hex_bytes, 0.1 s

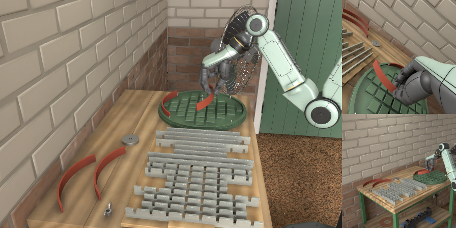R 145 414 1024, -3 100 0, -99 -3 15, 0, tips 20 47 148, 31 66 150, 9 65 150, -14 51 67. Base. Camera 514, 0 44 90, 100 1 0

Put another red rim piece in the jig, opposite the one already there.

78D72E817800800800FFF800800800800800800800800800800800800800800800
